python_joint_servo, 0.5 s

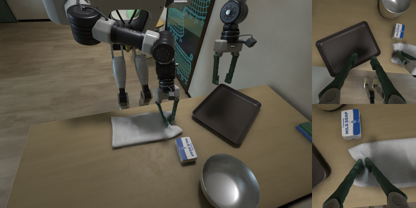R joints 111 -8 -94 61 -72 -30 -25, 688 54 881, 44 1 -90, 0 -100 -1, 8. L joints 144 42 -113 108 -68 -3 -28, 641 296 1043, 37 -2 -93, -5 -100 1, 45. Torso joints 434. Camera 1045 -147 1429, -64 24 -73, 28 96 7
right.servo_j([1.935, -0.132, -1.643, 1.067, -1.264, -0.518, -0.431])
right.gripper.move(0.008)
left.servo_j([2.513, 0.738, -1.965, 1.884, -1.195, -0.059, -0.491])
left.gripper.move(0.045)
torso.move(0.434)

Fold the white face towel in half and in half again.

right.servo_j([1.957, -0.006, -1.570, 1.240, -1.266, -0.508, -0.386])
left.servo_j([2.514, 0.738, -1.965, 1.887, -1.197, -0.059, -0.488])
